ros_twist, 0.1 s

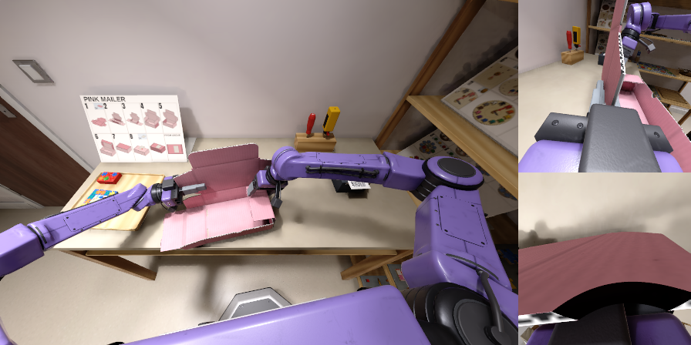R 475 -77 86, 23 34 -91, 5 -94 -33, 69. L 508 122 130, 6 -100 2, -100 -6 -4, 7. Base. Camera 125 -13 620, 63 -11 -77, -17 -99 0

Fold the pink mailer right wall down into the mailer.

right_twist: {linear: {x: 0.000, y: 0.000, z: 0.000}, angular: {x: 0.00, y: 0.00, z: 0.00}}
right_gripper: {position: 0.067}
left_twist: {linear: {x: -0.006, y: -0.002, z: 0.001}, angular: {x: 0.00, y: 0.00, z: 0.00}}
left_gripper: {position: 0.000}
cmd_vel: {linear: {x: 0.000, y: 0.000}, angular: {z: 0.00}}
